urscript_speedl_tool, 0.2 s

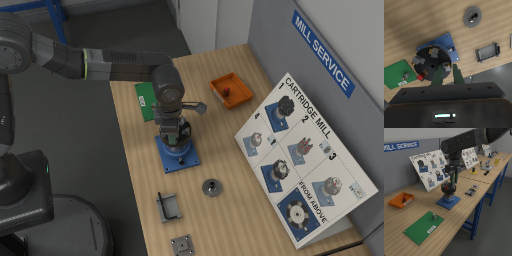R -62 882 618, 1 100 0, -2 0 -100, 22. Camera 1025, 0 80 59, 100 0 0

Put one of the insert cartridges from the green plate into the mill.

speedl(in_tool([0.000, 0.000, 0.000, 0.00, 0.00, 0.00]), a=5)
rq_move(197)
